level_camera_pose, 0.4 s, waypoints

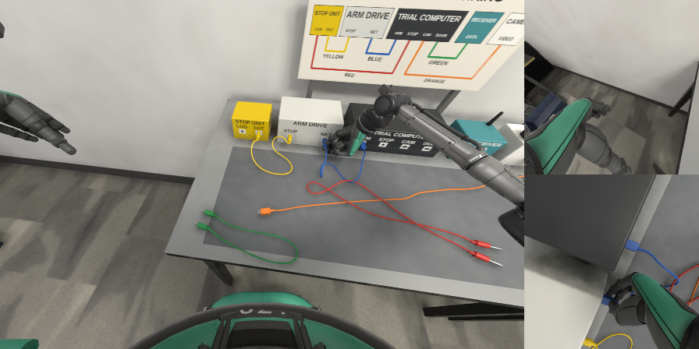R 213 470 486, -77 51 39, 49 86 -15, 3, tips 13 55 118, 23 75 128, 3 70 128, -10 40 66, -21 39 59. L -404 287 302, 32 95 4, 70 -21 -69, 96, tips 15 12 123, 21 -106 124, 4 -106 125, -13 -107 122, -28 -104 102. Base. Head 0 49. Camera 527, 0 80 59, 100 0 0
R553617371423551539549586485003t500500500i500500500m500500500r500500500l500500500 L399572325532595504570479431096t500500500i500500500m500500500r500500500l500500500 B500500500 E500500

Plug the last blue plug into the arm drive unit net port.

R554617375423550539549586486000t512514492i500489498m501485495r500500499l500500499 L399572326533595504570479432096
